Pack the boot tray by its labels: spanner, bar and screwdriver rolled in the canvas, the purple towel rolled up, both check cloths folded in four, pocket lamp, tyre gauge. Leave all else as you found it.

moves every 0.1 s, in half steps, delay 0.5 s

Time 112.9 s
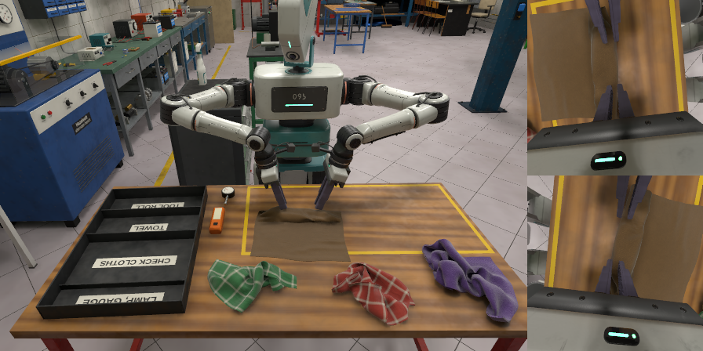C533 R514673471529596501498501400014e426595499 L542673469471596501502500600012e632596493

R475492460494468506504 L511492460492536493504
R472494457493466508500 L511492455492534493500
R473494455493466508504 L511494453492536493504
R472496453493466508500 L512496451494536494500
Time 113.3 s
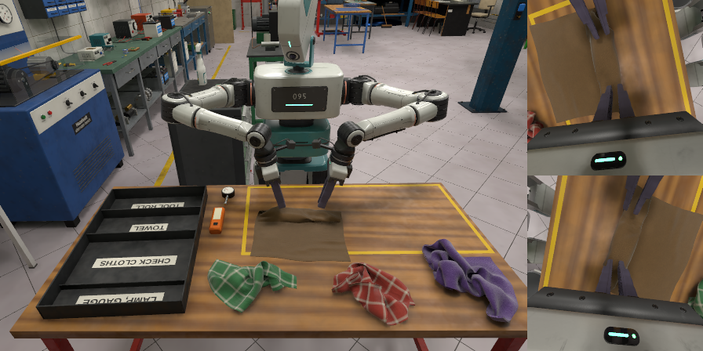C533 R512669468525597501507499400014e427593498 L544669467475597502516502599013e631595492

R473496453493464508504 L510496451494536494504
R475498454493464508500 L508496450492536493500
R480498453493464508504 L508496452492536493504
R486498455493466508500 L504496455492534493500
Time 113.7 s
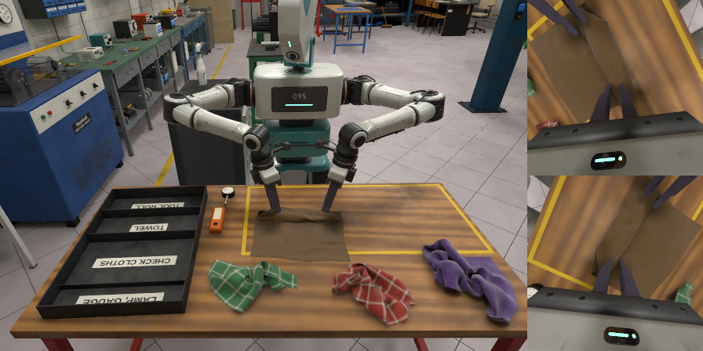C533 R506668459519598502534495406020e429593496 L547667457481598503545506589020e626594490

R491500459494468506500 L504498457492534493500
R493502464494470504500e525496487 L500502462494534494500
R499504466496470505500 L497504465497532495500
R501508465498470506500 L496508463497530497500
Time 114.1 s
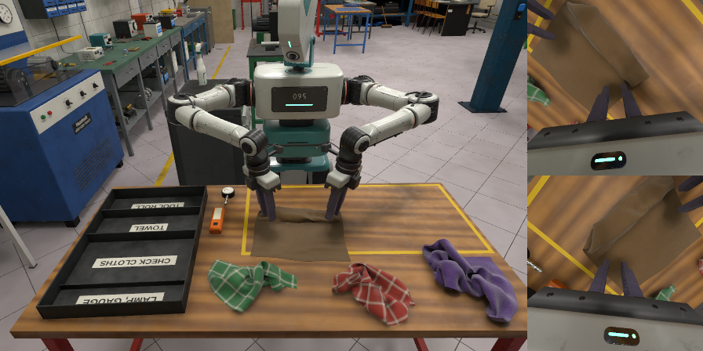C533 R501667450514599502556494417028e433594494 L549666448486599503565507575028e620595487

R501512465499470504500 L492512460497530497500
R503516465497470503500 L490514461497530495500
R503516465496470505500 L489516463497530495500
R503516467498472506500 L491518465497532497500
